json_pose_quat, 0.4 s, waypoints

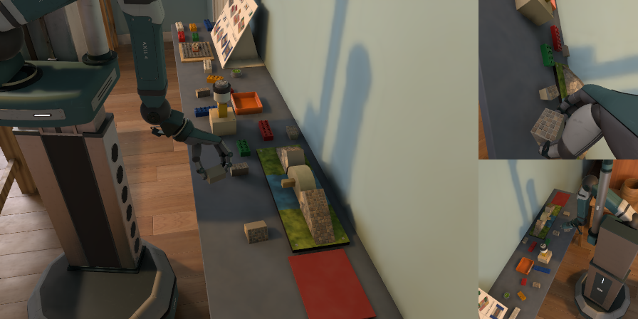R 45 471 863, 39 28 -88, -59 81 0, 44, tips 15 13 124, 21 73 125, 4 73 125. Base. Camera 879 576 1565, -78 -4 -62, -5 100 1
{"arm": {"position": [0.045, 0.471, 0.863], "rotation": [0.237, -0.298, 0.921, 0.078], "gripper": 0.044, "thumb": [0.015, 0.013, 0.124], "index": [0.021, 0.073, 0.125], "middle": [0.004, 0.073, 0.125]}, "base": [0.000, 0.000, 0.000]}

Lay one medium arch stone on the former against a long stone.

{"arm": {"position": [0.020, 0.539, 0.937], "rotation": [0.229, -0.307, 0.920, 0.082], "gripper": 0.030, "thumb": [0.016, 0.035, 0.120], "index": [0.020, 0.059, 0.122], "middle": [0.004, 0.065, 0.123]}}
